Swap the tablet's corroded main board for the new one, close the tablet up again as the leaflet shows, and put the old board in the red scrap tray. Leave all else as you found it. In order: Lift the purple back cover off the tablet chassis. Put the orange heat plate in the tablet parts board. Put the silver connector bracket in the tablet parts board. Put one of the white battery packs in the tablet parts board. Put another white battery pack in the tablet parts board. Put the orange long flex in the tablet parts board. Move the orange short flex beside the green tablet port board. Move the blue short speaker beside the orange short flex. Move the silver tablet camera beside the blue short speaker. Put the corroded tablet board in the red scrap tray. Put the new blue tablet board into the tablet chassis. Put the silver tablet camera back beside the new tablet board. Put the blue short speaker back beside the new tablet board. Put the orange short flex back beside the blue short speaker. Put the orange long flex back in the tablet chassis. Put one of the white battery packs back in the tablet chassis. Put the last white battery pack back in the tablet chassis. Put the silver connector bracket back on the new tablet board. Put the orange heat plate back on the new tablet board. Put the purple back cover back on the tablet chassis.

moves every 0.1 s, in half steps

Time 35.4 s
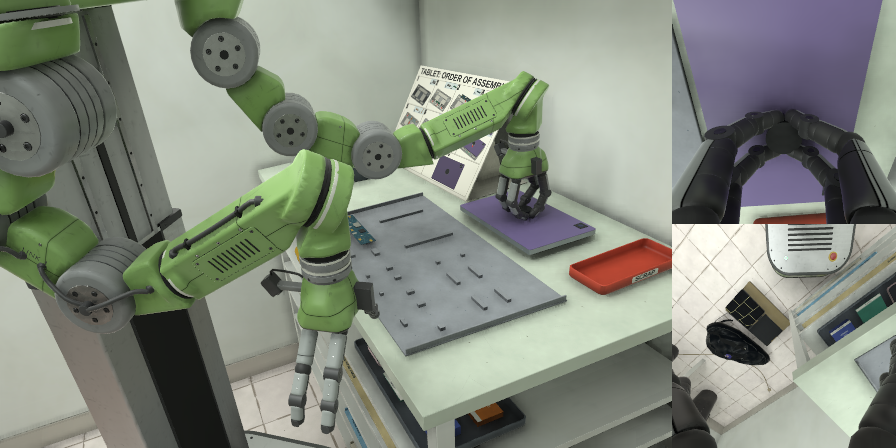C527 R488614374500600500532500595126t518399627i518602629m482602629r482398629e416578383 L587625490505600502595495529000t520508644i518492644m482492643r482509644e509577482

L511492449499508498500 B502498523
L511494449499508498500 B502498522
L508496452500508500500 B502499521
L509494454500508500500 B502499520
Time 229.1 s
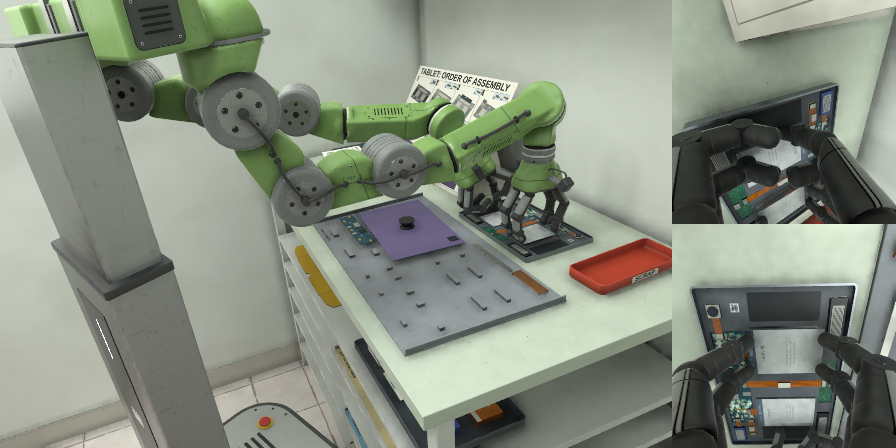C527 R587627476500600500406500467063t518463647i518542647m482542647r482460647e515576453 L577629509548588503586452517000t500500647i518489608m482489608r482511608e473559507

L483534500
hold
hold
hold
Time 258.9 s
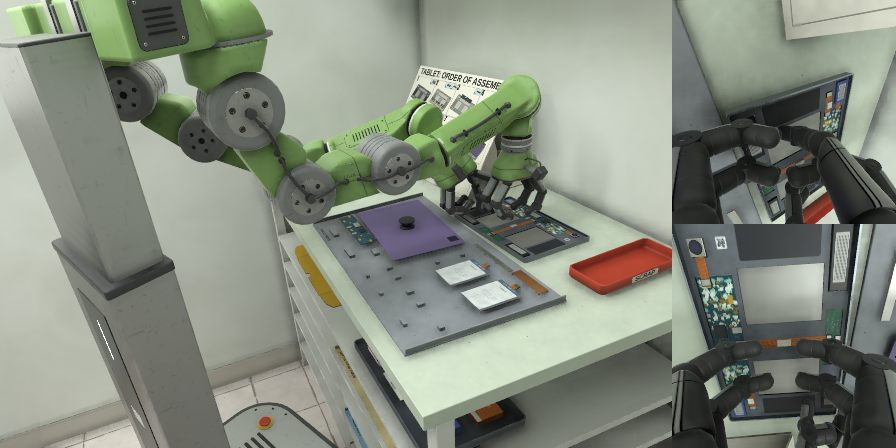C527 R582628491498600499405498468027t518475631i518518631m482518631r482482631e513577460 L567628506549587499586452518000t500500647i518489608m482489608r482511608e460586507

R506518511
R499512503t500505500
Rt500502500
R497500499501498497500t500502498i500495497m500495497r500505497
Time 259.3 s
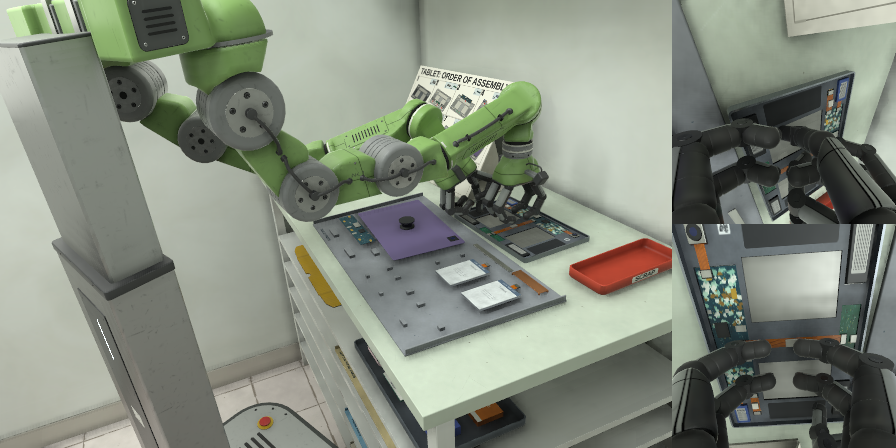C527 R583630492499600499405499468018t518482631i518516631m482516631r482484631e514578461 L567628505549587499586452518000t500500647i518489608m482489608r482511608e460586507

Rt500501500i500499500m500500499r500501500
Rt500502500m500501500r500499500
Ri500502501
hold
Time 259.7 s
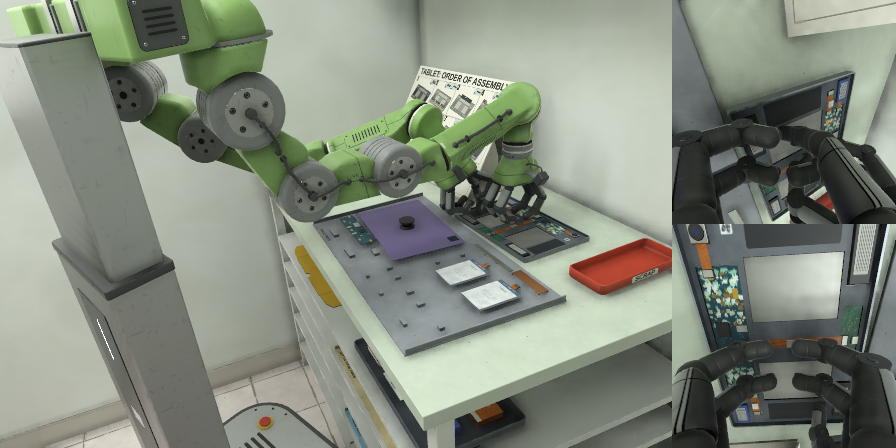C527 R583631492500600500406500467015t518484631i518515631m482516630r482484630e514579460 L567628506549587499586452518000t500500647i518489608m482489608r482511608e460586507

hold
hold
R494496500
hold
R496496499
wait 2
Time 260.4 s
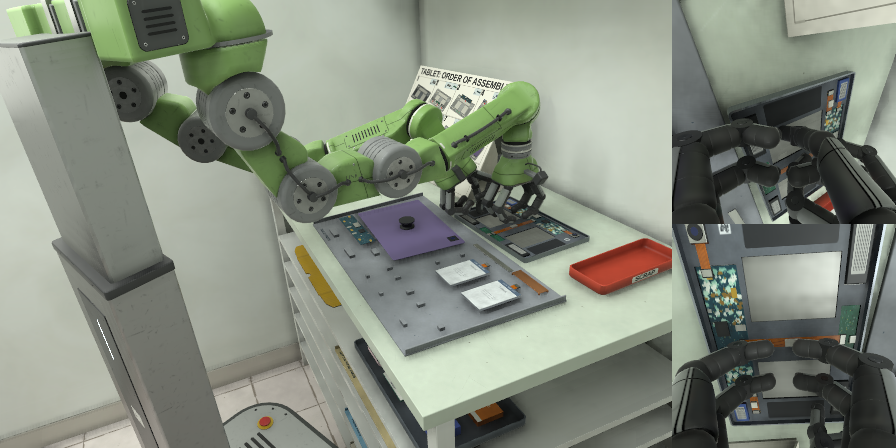C527 R583630492500600500406500467016t518484631i518516631m482516630r482484630e513579460 L567628506549587499586452518000t500500647i518489608m482489608r482511608e460586507

hold
L500506500
L503516501
L501518502
L498516501
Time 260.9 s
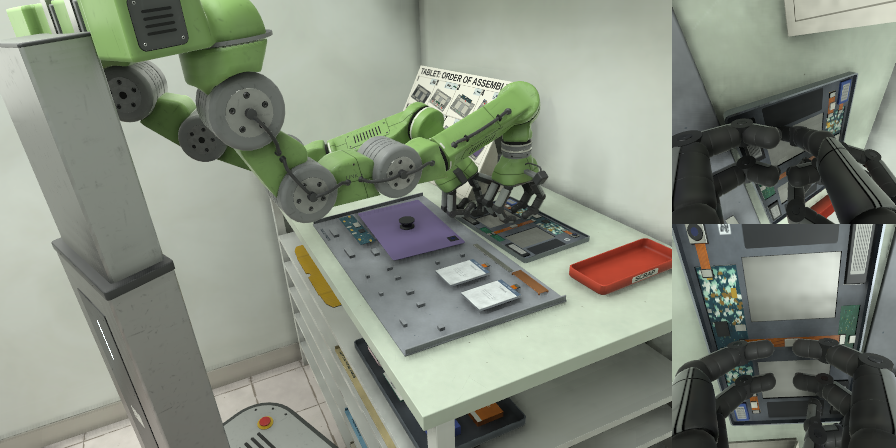C527 R583630492500600500406500467016t518484631i518516631m482516630r482484630e513579460 L568629506549587499586452518000t500499646i518489608m482489608r482511608e460585507

L496522499
L496526499t501502501
L496528499
L496532499
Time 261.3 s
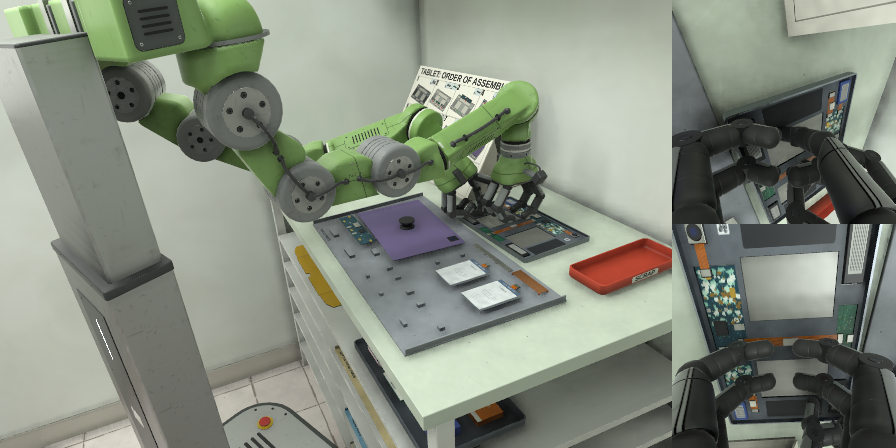C527 R582630492500600500406500467016t518484631i518516631m482516630r482484630e514579460 L568630506551586499585450518000t500499646i518489608m482489608r482511608e460586507

hold
L494534500t501503502
hold
L496536499
hold
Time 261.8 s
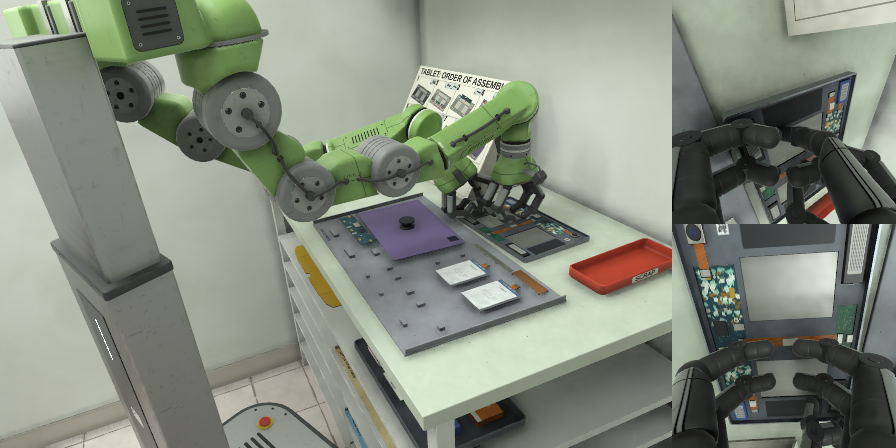C527 R582630492500600500406500467016t518484631i518516631m482516630r482484630e514579461 L568630506551586499585450518000t500499645i518489608m482489608r482511608e460586507

hold
Lt501503503
hold
L494536500t501504503
Lt501505504
hold
Lt502505504
hold
R500504500 Lt502506503
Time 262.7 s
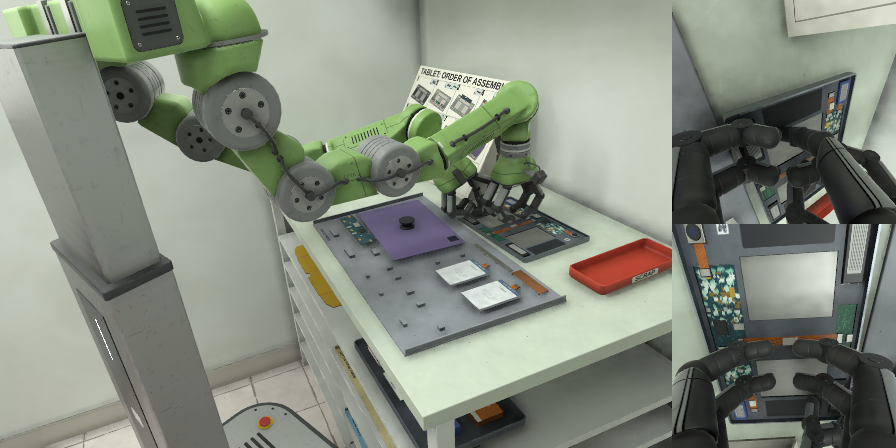C527 R582630492500600500406500467016t518484631i518516631m482516630r482484630e514579461 L568630506551586499585450518000t499499646i518489608m482489608r482511608e460586507

R498506501
R496508501500498500500
R496508501 Lt502506504
R496510499500496500500
